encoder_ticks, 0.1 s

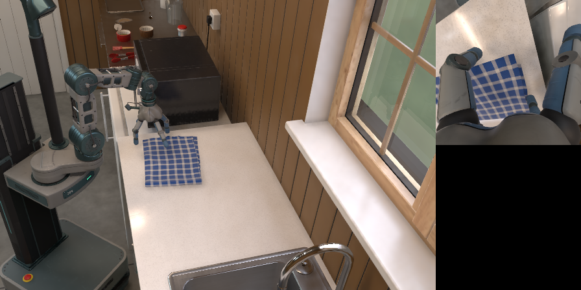R joints -44 -25 -5 121 11 64 -7, 314 366 43, 7 -4 -100, 40 92 -1, 137, tips 0 -79 159, 122 0 140, 0 78 160, -123 0 139. Torso joints 530. Camera 1322 -915 1250, -37 70 -61, 87 50 5
1551,1758,1994,3422,2174,2780,1963,137,0,-79,159,122,0,140,0,78,160,-123,0,139,530

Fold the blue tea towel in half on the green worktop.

1565,1741,1983,3432,2163,2778,1902,127,0,-72,157,124,0,138,0,73,157,-124,0,137,530
